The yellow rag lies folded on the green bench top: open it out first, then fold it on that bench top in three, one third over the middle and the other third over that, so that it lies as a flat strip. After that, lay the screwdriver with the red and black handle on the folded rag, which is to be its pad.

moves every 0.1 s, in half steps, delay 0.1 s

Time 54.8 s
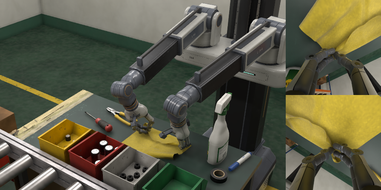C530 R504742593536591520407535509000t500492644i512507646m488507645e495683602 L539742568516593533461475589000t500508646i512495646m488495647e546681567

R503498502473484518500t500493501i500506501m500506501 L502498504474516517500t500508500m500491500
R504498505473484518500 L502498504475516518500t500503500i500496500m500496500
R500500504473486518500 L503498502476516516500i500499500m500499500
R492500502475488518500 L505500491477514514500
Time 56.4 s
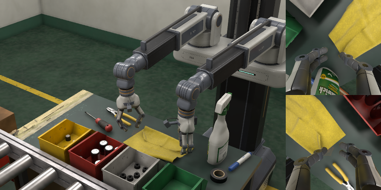C530 R488733586507600494402506482031t500475645i512523647m488523647e497670610 L537733552499600500482500598031t500524645i512477647m488477647e554670571

R501492482
R502496501 L499496502
hold
hold
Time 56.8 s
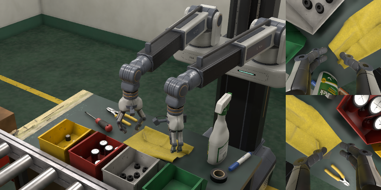C530 R488731580499600500402499483032t500475645i512524647m488524647e501668602 L529731551500600498482502598032t500525645i512476647m488476647e546668570

hold
R506520501 L498520508
R510542499 L492542516
R513552498 L489552519
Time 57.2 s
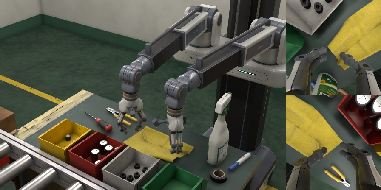C530 R489734580499600500402499483032t500475645i512524647m488524647e502669602 L529734552500600498482502598032t500525645i512476647m488476647e546669570

R510546499 L491546515
R507534500 L496534511
R503524502 L499524506
R502518501 L499516502
